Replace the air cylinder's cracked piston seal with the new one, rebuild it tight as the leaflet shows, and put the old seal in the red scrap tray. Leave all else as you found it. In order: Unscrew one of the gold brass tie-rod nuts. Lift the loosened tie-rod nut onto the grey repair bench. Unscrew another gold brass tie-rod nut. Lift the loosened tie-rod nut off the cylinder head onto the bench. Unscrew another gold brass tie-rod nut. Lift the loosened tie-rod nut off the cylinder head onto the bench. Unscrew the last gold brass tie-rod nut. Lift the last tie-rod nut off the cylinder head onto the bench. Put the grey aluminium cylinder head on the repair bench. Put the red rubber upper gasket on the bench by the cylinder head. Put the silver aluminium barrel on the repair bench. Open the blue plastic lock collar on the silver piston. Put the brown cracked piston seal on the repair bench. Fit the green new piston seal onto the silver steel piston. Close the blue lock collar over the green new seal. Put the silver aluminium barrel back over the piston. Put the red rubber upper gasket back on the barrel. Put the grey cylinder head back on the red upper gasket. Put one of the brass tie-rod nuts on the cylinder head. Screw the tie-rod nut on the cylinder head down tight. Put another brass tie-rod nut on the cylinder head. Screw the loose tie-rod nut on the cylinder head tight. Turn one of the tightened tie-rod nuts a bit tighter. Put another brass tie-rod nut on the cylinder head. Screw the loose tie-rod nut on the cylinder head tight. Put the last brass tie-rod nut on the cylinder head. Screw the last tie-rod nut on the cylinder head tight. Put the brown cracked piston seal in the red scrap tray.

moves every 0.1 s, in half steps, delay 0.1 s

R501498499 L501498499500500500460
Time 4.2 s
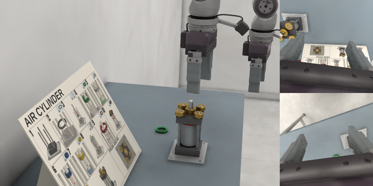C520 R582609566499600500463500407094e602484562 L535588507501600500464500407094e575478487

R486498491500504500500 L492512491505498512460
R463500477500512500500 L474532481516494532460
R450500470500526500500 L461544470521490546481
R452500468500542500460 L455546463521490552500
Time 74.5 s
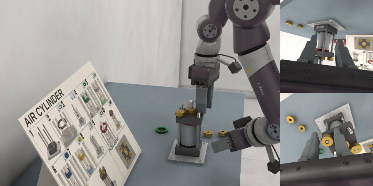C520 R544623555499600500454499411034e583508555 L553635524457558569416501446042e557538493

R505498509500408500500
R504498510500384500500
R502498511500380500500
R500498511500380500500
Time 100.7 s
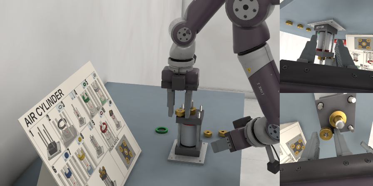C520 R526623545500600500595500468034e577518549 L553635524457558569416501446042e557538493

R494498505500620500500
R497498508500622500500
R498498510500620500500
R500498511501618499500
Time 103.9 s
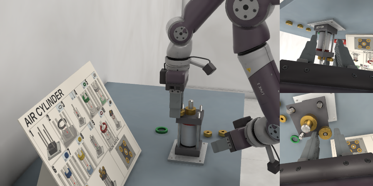C520 R524623547499600500468500405035e576519550 L553635524457558569416501446042e557538493

R502498496500434500500
R502498490500384500500
R505498490500376500500
R507498490499376501500
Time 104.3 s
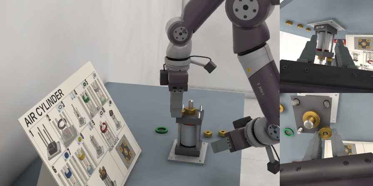C520 R524623546500600500512500401024e576519550 L553635524457558569416501446042e557538493

R509498492499378501500
R510498493500378500500
R510498496500374500500
R513498499500376500500
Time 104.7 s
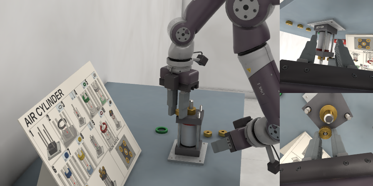C520 R525623544499600500585501447024e577519548 L553635524457558569416501446042e557538493

R511498500500394500510
R503498503500474500500
R496498504500564500500
R493498504500614500500
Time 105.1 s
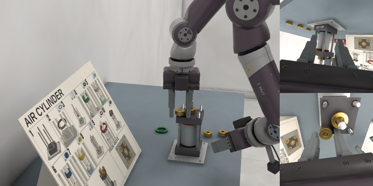C520 R526623544499600500599501488034e577518548 L553635524457558569416501446042e557538493

R493498504500624500500
R495498507500626500500
R497498508500622500500
R498498510500622500500
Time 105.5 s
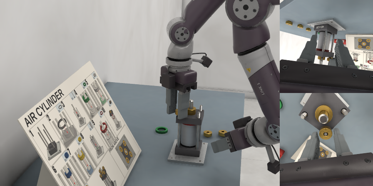C520 R524623545499600500562500421034e577519549 L553635524457558569416501446042e557538493

R500498511500624500500
R502498511500624500500
R505498509500608500466
R504498502500526500500
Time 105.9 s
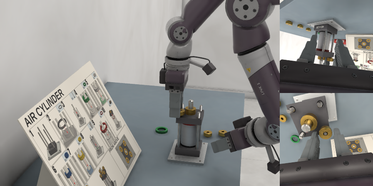C520 R524623548499600500468500405034e576519550 L553635524457558569416501446042e557538493

R500498494500434500500
R502498490500386500500
R503498489499374501500
R505498490499376501500
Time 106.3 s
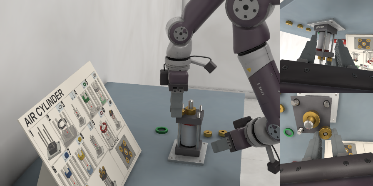C520 R524623546499600500511500401025e576519550 L553635524457558569416501446042e557538493

R509498492500376500500
R510498493500376500500
R510498496500376500500
R511498498500378500500
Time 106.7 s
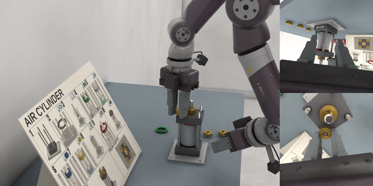C520 R525623545499600500579501438025e577519548 L553635524457558569416501446042e557538493

R511498500500392500510
R504498502500472500500
R497498503499562499500
R493498504500610500500
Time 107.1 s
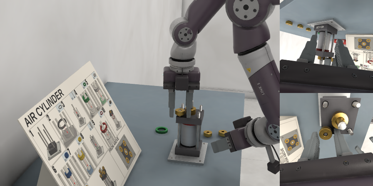C520 R526623544499600500599501488035e577518548 L553635524457558569416501446042e557538493

R493498504500620500500
R495498507500620500500
R497498508500620500500
R498498510500620500500
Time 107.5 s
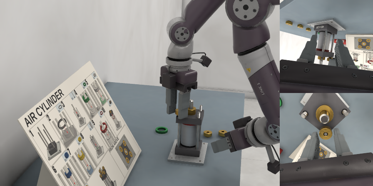C520 R524623545499600500565500424035e577519549 L553635524457558569416501446042e557538493

R500498511500620500500
R501498510500620500500
R503498509500614500500
R504498504500570500500
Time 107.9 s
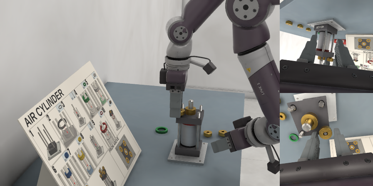C520 R524623547499600500473500404035e576519550 L553635524457558569416501446042e557538493

R504498502500528500500
hold
hold
R503498497500450500466
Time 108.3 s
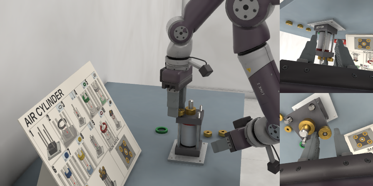C520 R524623548499600500453500412035e576519550 L553635524457558569416501446042e557538493

R502498493499402499500
R502496490499380499500
R505496490499378501500
R506496492499382501500
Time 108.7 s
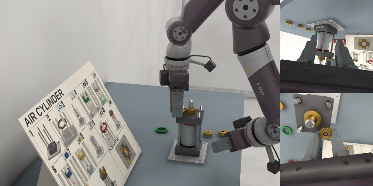C520 R524623546500600500517500401025e576520550 L553635524457558569416501446042e557538493

R507496493499380501500
R510496496499382501500
R511498498497380500500
R513498499499378499500
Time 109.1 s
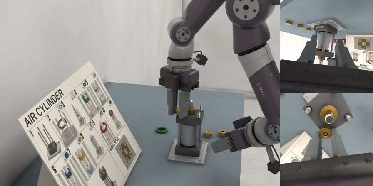C520 R525623544499600500586500448025e577519549 L553635523457558569416501446042e557538493

R511498500500394500510
R503498503500480500500
R496498504499568499500
R493498504499614499500
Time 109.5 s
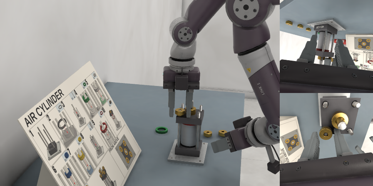C520 R526623544500600500599500487035e577518548 L553635524457558569416501446042e557538493

R494498505501622499500
R495498507501624499500
R497498508501624499500
R498498510500626500500
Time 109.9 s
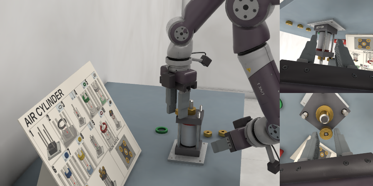C520 R524623546500600500554500416035e577519549 L553635524457558569416501446042e557538493

R501498510500624500500
R504498510501622499500
R505498509501606499465
R503498503500526500500
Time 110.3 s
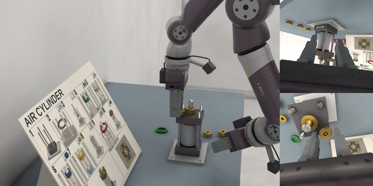C520 R524623548500600500469500405032e576519550 L553635524457558569416501446042e557538493

R502498496499434501500
R502498490499386501500
R503498492499376501500
R506498492499376501500
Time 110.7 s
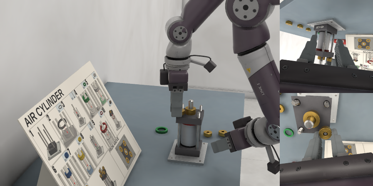C520 R524623546500600500512500401024e576519550 L553635524457558569416501446042e557538493

R509498492499376501500
R512498495499376501500
R511498498497374500500
R513498499497376500500
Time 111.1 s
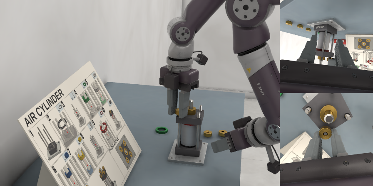C520 R525623544500600500585500447024e577519549 L553635524457558569416501446042e557538493

R511498500499392501510
R504498504500472500500
R498498507499560499500
R497498506500606497500
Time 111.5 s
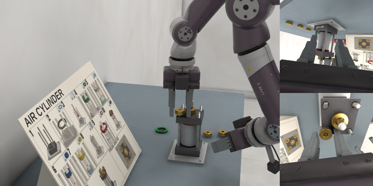C520 R526623545500600500599500489034e577518548 L553635524457558569416501446042e557538493

R497498506501616499500
R500498506501616499500
R501498507500602500466
R504498504500524500500
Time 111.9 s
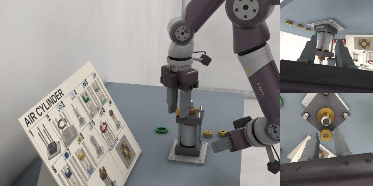C520 R525623546500600500560499420034e577519549 L553635524457558569416501446042e557538493

R506498500500434500500
R506498500499388501500
R506498500499384501500
R506494500500424503500
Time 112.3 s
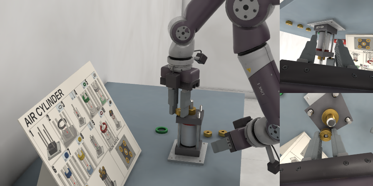C520 R526623546500600499587499452025e577518549 L553635524457558569416501446042e557538493

R504490502501468501500
R501490501
hold
hold
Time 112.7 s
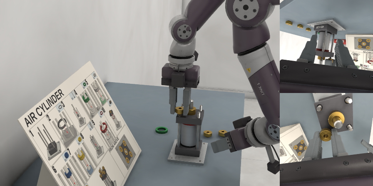C520 R526621546500600500596500473025e578517549 L553635524457558569416501446042e557538493

R501462501500502500500
R503426503500504500500
R504402504500512500500
R511402512500520500500
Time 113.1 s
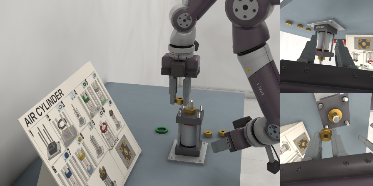C520 R526612546499600500596500471025e579512549 L553635524457558569416501446042e557538493

R524432543500524500500
R541472577500524497500
R550494595500526497500
R550500598501526499500
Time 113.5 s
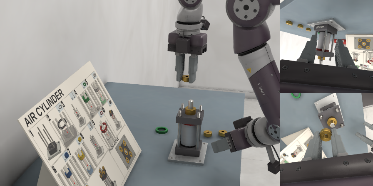C520 R532601556500600499590500456025e585500554 L553635524457558569416501446042e557538493

R550512595500526500500
R549528588501524499500
R544552577501524499500
R534572564501526499500
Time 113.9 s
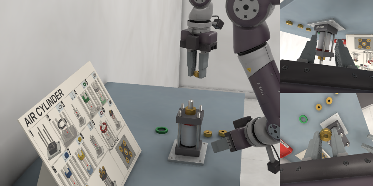C520 R541605576500600499580500440025e589498565 L553635524457558569416501446042e557538493

R528590551501526499500
R523596542501526501500
R521598535501526501500
R520598533501524501500
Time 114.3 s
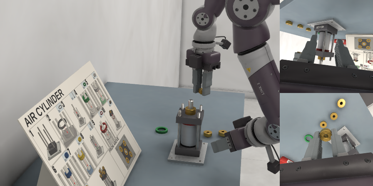C520 R546622585501600499569499428025e586508573 L553635524457558569416501446042e557538493

R517602528501524501500
R512602519501524501500e474582522
R508590509501516501500
R504576502
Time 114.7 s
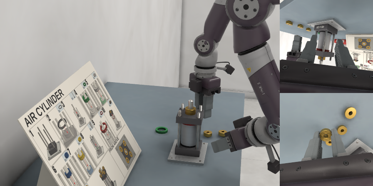C520 R549643591501600499556499417025e581525579 L553635524457558569416501446042e557538493

R503552497
R503528497
R503512497
hold
